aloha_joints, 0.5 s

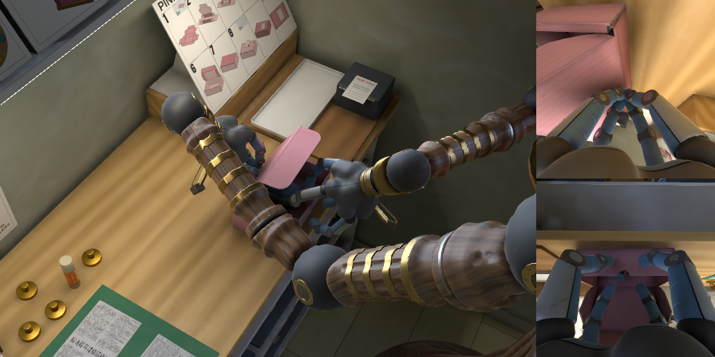R joints 77 34 -135 127 -12 -84 19, 511 -73 871, 63 2 -77, 53 73 44, 67, tips 0 -43 179, 44 0 179, 0 44 179, -43 0 179. L joints -5 32 -15 73 42 -106 -105, 672 -64 897, -25 -47 -84, 62 59 -52, 0, tips 0 7 180, 9 -2 181, 0 -11 179, -10 -2 180. Torso joints 459. Base. Camera 171 737 1983, 32 -56 -77, -85 -53 4
[-0.089, 0.562, -0.265, 1.268, 0.727, -1.842, -1.827, 0.00, 0.000, 0.007, 0.180, 0.009, -0.002, 0.181, 0.000, -0.011, 0.179, -0.010, -0.002, 0.180, 1.343, 0.590, -2.356, 2.223, -0.216, -1.473, 0.340, 0.35, 0.000, -0.043, 0.179, 0.044, 0.000, 0.179, 0.000, 0.044, 0.179, -0.043, 0.000, 0.179, 0.459, 0.000, 0.000, 0.000]

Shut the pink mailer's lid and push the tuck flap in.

[-0.087, 0.515, -0.266, 1.364, 0.731, -1.883, -1.788, 0.00, 0.000, -0.017, 0.163, -0.028, 0.000, 0.153, 0.000, 0.023, 0.154, 0.027, 0.000, 0.153, 1.343, 0.590, -2.355, 2.223, -0.216, -1.472, 0.340, 0.34, 0.000, -0.043, 0.179, 0.044, 0.000, 0.179, 0.000, 0.044, 0.179, -0.044, 0.000, 0.179, 0.459, 0.000, 0.000, 0.000]
